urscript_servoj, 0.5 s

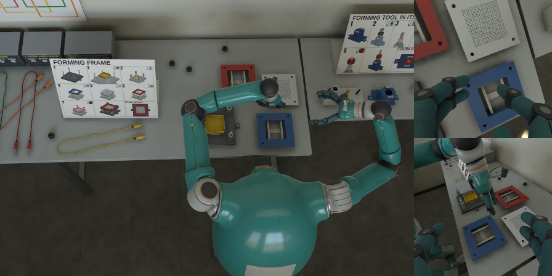R joints 43 64 22 123 -66 87 -99, 399 -212 285, 26 80 -53, 93 -37 -10, 110, tips 0 -65 146, 12 63 147, -12 63 147. L joints 102 33 -59 95 -97 90 -30, 481 -63 136, 14 -22 -97, -38 -91 15, 39, tips 0 29 145, 12 -28 147, -12 -28 146. Torso joints 441. Base. Camera -236 294 1784, 33 -5 -94, -2 -100 4
servoj([0.7464, 1.1155, 0.3879, 2.1383, -1.1537, 1.5140, -1.7286]) # right
rq_move(32) # right
set_thumb([0.000, -0.065, 0.146]) # right
set_index([0.012, 0.063, 0.147]) # right
set_middle([-0.012, 0.063, 0.147]) # right
servoj([1.7784, 0.5739, -1.0383, 1.6551, -1.6963, 1.5629, -0.5169]) # left
rq_move(175) # left
set_thumb([0.000, 0.029, 0.145]) # left
set_index([0.012, -0.028, 0.147]) # left
set_middle([-0.012, -0.028, 0.146]) # left
set_torso([0.441])
set_base([0.000, 0.000, 0.0000])

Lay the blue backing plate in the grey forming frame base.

servoj([0.7679, 1.2683, 0.0473, 2.2367, -1.3439, 1.4516, -1.1206]) # right
rq_move(95) # right
set_thumb([0.000, -0.051, 0.146]) # right
set_index([0.012, 0.043, 0.147]) # right
set_middle([-0.012, 0.043, 0.147]) # right
servoj([1.5565, 0.7226, -0.9849, 1.9343, -1.6837, 1.4612, -0.1668]) # left
rq_move(174) # left
set_index([0.012, -0.028, 0.146]) # left
set_base([0.000, 0.000, 0.0001])
